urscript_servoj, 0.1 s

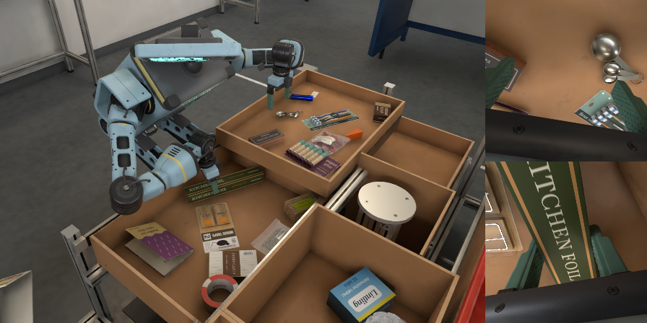R joints 108 43 -80 136 64 -89 26, 427 -120 449, 6 14 -99, -89 45 1, 50. L joints 123 59 -50 133 104 -115 74, 447 269 649, 0 -1 -100, 0 100 -1, 110. Torso joints 19. Base. Camera 1177 -917 1451, -47 62 -63, 79 62 2
servoj([1.8870, 0.7467, -1.4011, 2.3788, 1.1092, -1.5613, 0.4618]) # right
rq_move(139) # right
servoj([2.1395, 1.0359, -0.8643, 2.3178, 1.8066, -2.0026, 1.2852]) # left
rq_move(0) # left
set_torso([0.019])
set_base([0.000, 0.000, 0.0000])

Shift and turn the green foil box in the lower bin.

servoj([1.8766, 0.7677, -1.4105, 2.3983, 1.0990, -1.5375, 0.3940]) # right
rq_move(174) # right
